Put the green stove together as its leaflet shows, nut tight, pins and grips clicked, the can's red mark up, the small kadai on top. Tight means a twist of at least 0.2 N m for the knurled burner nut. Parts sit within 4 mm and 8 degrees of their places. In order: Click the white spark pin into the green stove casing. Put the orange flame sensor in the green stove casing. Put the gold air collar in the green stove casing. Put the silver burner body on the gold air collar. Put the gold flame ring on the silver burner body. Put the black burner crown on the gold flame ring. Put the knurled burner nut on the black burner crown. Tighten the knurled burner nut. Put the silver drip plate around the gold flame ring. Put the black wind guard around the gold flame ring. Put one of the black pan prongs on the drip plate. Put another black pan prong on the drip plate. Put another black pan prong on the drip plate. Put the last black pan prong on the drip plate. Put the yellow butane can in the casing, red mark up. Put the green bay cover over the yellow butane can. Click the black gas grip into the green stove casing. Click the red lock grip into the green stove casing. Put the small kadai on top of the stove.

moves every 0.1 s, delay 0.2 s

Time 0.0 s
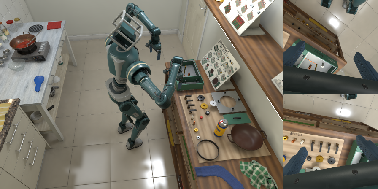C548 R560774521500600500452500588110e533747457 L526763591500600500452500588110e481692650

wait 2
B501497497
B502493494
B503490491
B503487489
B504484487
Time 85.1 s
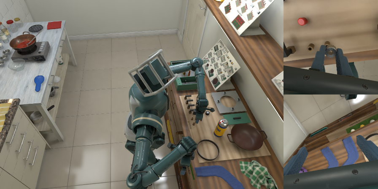C548 R555774367500600500516500599110e494747334 L603825478500600500484500401024e598745549

L498490556500467500500
L498490555500467501500
L499490555501467501500e462499545
L499491554501467501500e460500540
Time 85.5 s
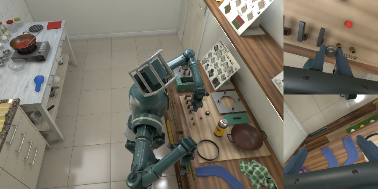C548 R555774367500600500516500599110e494747334 L603821501501600499530499405024e585744571

L500491553501467500500
L500491553501466500500
L500491552500466500500
L500492551500466500500
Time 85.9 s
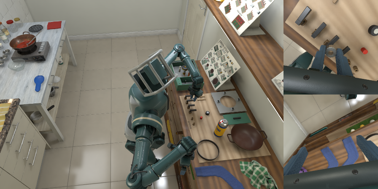C548 R555774367500600500516500599110e494746334 L603817524500600500571500430024e567746588

L501493551501466500500
L502494551501467500500
L502493553501467501500
L501493553500466500500
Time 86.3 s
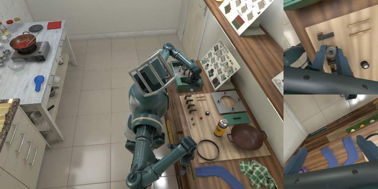C548 R555774367500600500516500599110e494746334 L603814545500600500596500471024e549752597

L500493554500466500500
L499494554501467500500
L498495557501467501500e475513502
L498495559501467500500e479514501
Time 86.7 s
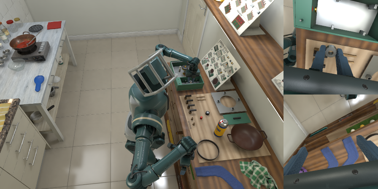C548 R555774367500600500516500599110e494746334 L603811567500600500598500520024e535757600

L499494560500468500500
L499494560501469500500
L499494558501470500500
L499493558501470500500
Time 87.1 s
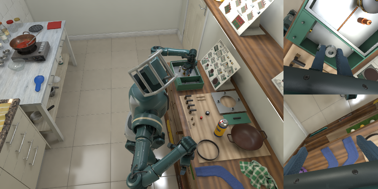C548 R555774367500600500516500599110e494747334 L602809592500600499579501562024e528761600

L500492557501472500500
L500495553501475500500e510498500
L500507537501483500500e507499500
L500518520501491500500e504500500
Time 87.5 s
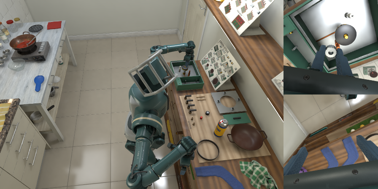C548 R555774367500600500516500599110e494747334 L602806615499600499548501588024e529760600

L500522507501497500500e501501500
L501519502
L501511500
hold
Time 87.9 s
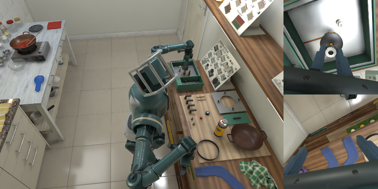C548 R555774367500600500516500599110e494747334 L602814621499600500540500592024e530760600

hold
hold
L499503500
L498506501
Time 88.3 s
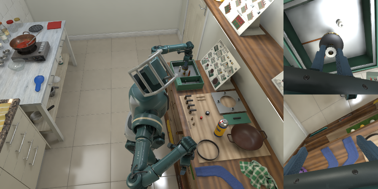C548 R555774367500600500516500599110e494747334 L602815621500600500540500592024e530760600

L498508501
L500507501
hold
L500502500
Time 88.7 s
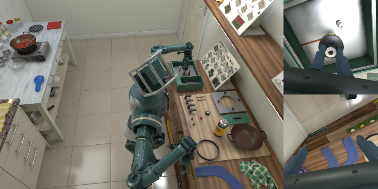C548 R555774367500600500516500599110e494747334 L602818621500600500540500592024e529760600

hold
hold
L499502500500524500500
L499502500500549500500
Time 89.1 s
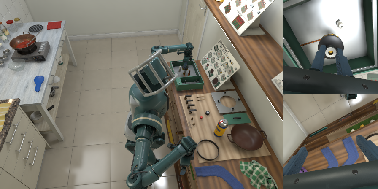C548 R555774367500600500516500599110e494747334 L602818621500600500540500592024e530760600

L499502500500560500500e500500500
L499502500500562500500
L499502501500562500500
L499502501500561500500e500501500
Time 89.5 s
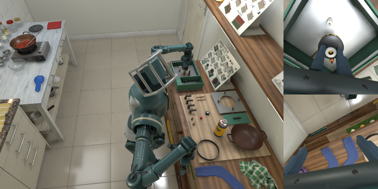C548 R555774367500600500516500599110e494747334 L602818621500600500592500538024e529760600

L499502501500561500500
L499502501500562500500
L499502501500562500500e498502499
L499502501500562500500
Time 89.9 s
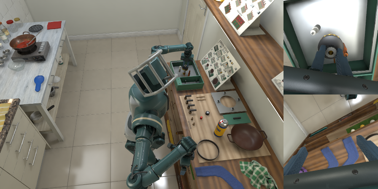C548 R555774367500600500516500599110e494747334 L602818621500600500589500454024e529759600

L499502501500561500500
L499502501500562500500
L499502501500562500500e500501500
L499502501500561500500
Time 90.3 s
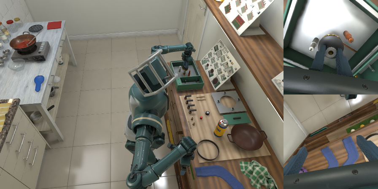C548 R555774367500600500516500599110e494746334 L602818621500600500521500402024e529759600

L499502501500562500500
L499502501500561500500
L499502501500562500500e500501500
L499501501500562500500
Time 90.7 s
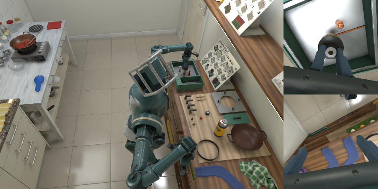C548 R555774367500600500516500599110e494747334 L602818621500600500439500421024e529759600

L500501501500562500500
L500501501500561500500e499501499
L500502501500561500500
L500502501500561500500
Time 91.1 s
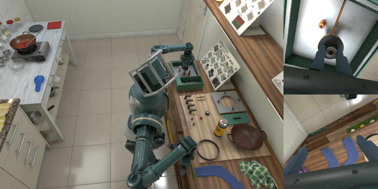C548 R555774367500600500516500599110e494747334 L602818621500600500400500497024e530759600

L500502501500561500500
L500502501500557500500e498502499
Re502502500 L500502501500536500500
L499502501500514500500
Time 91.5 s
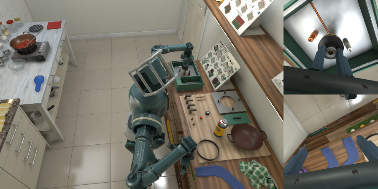C548 R555774367500600500516500599110e493746334 L602818621500600500432500573024e530759600

hold
L499501501500500500500
hold
L499502501500500500515
